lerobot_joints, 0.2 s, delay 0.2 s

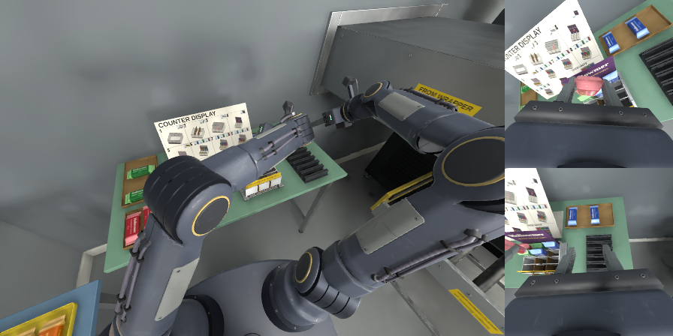R joints 38 5 12 88 15 46 -52, 515 -431 1163, 69 14 -71, 18 -98 -1, 52. L joints -63 57 -10 61 -52 66 48, 522 -202 1127, 74 14 -66, -22 -87 -44, 49. Torso joints 522. Base. Camera 47 -24 1534, 64 -18 -75, -27 -96 0
{"right_j1.pos": 38.5, "right_j2.pos": 4.6, "right_j3.pos": 12.0, "right_j4.pos": 87.9, "right_j5.pos": 15.4, "right_j6.pos": 45.7, "right_j7.pos": -51.8, "right_grip.pos": 47, "left_j1.pos": -63.0, "left_j2.pos": 57.2, "left_j3.pos": -10.0, "left_j4.pos": 60.8, "left_j5.pos": -52.5, "left_j6.pos": 66.3, "left_j7.pos": 48.0, "left_grip.pos": 45, "t1.pos": 522.3, "forward.pos": 0.0, "left.pos": 0.0, "turn_left.pos": 0.0}

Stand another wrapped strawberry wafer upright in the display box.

{"right_j1.pos": 39.4, "right_j2.pos": 5.1, "right_j3.pos": 11.5, "right_j4.pos": 86.4, "right_j5.pos": 17.4, "right_j6.pos": 47.4, "right_j7.pos": -54.2, "right_grip.pos": 47, "left_j1.pos": -61.7, "left_j2.pos": 67.2, "left_j3.pos": -10.8, "left_j4.pos": 43.0, "left_j5.pos": -45.0, "left_j6.pos": 72.2, "left_j7.pos": 66.3, "left_grip.pos": 36, "t1.pos": 522.3, "forward.pos": 0.0, "left.pos": 0.0, "turn_left.pos": 0.0}
